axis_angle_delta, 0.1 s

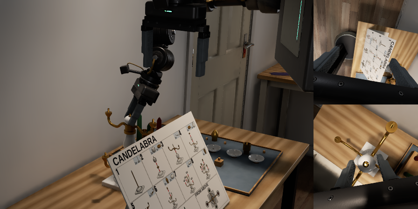R 557 -166 1026, 41 13 -90, 31 -95 0, 49. L 420 294 1308, 0 0 -100, 87 -50 -1, 110. Camera 399 1167 1507, 5 -95 -31, -100 -7 3

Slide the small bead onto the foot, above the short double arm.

right position: 0.0 0.0 0.1; rotation: 0.34 0.90 0.29 0.1; gripper: 5.4
left position: 0.0 0.0 0.0
